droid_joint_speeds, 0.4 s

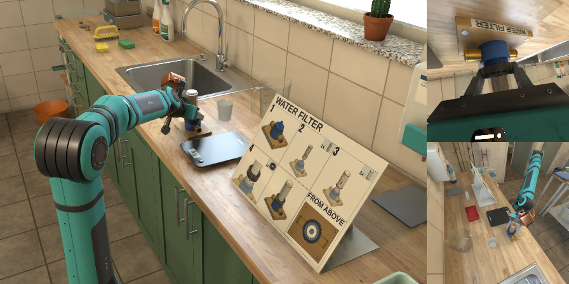R joints -44 -3 112 -34 20 41, 611 472 61, 71 42 -57, -51 86 0, 58. Base. Camera -93 -766 771, 47 73 -50, 84 -54 0

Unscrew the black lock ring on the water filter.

[0.09, -0.01, 0.01, 0.87, -0.12, -1.03, 0.56, 0.000, 0.000, 0.000]
